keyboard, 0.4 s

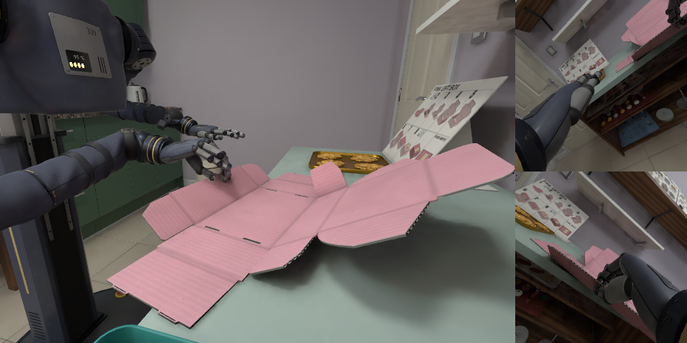R -74 169 547, 68 72 -13, 71 -70 -12, 0, tips 17 40 123, 20 53 124, 5 50 124, -12 71 121, -27 88 110. L -130 188 871, 47 87 -15, -82 50 28, 30, tips 56 -104 75, 26 -143 97, 4 -154 102, -17 -145 98, -40 -123 85. Base. Camera 1011, 0 27 96, 100 -1 0

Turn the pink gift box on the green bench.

R> d2 s20 q13 L> x1
